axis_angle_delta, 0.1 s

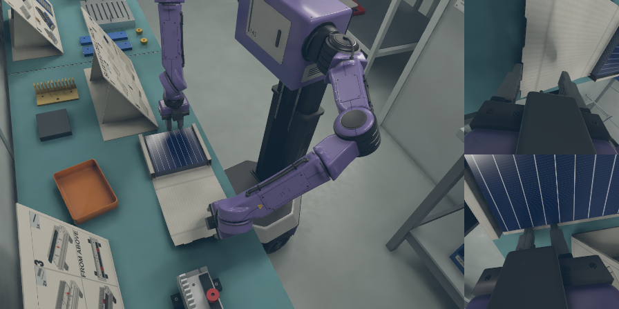R 427 -53 865, 0 0 -100, 98 -20 0, 29. L 512 364 905, -10 -46 -88, -17 -87 47, 65. Base. Camera 848 800 1820, -42 -51 -75, -83 54 10

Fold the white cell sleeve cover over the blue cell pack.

right position: 0.0 0.0 -0.9; rotation: 0.03 0.60 -0.80 0.2; gripper: 3.0
left position: 0.2 -0.1 0.8; rotation: -0.98 0.20 0.00 10.4; gripper: 6.4
base: 0.0 0.0 0.0
